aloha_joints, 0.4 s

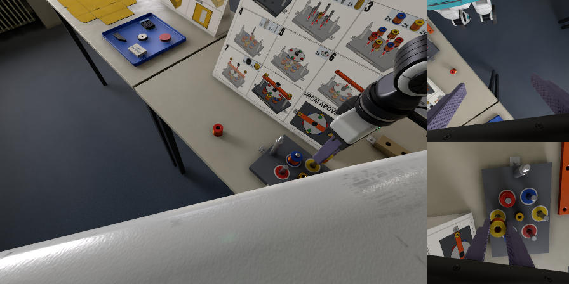R joints 89 90 -99 141 83 -84 36, 274 -330 86, 0 0 -100, -26 96 0, 29. L joints 143 32 -101 78 -48 116 -129, 397 190 482, 0 0 -100, 0 100 0, 128. Torso joints 409. Base. Head -14 60. Camera 135 -16 511, 49 -12 -87, -24 -97 0
[2.490, 0.553, -1.762, 1.354, -0.846, 2.018, -2.246, 1.00, 1.556, 1.563, -1.724, 2.453, 1.441, -1.461, 0.631, 0.23, 0.409, 0.000, 0.000, 0.000, -0.237, 1.047]

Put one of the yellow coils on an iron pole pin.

[2.490, 0.553, -1.762, 1.354, -0.846, 2.018, -2.245, 1.00, 1.543, 1.559, -1.734, 2.448, 1.423, -1.447, 0.632, 0.00, 0.409, 0.000, 0.000, 0.000, -0.237, 1.047]
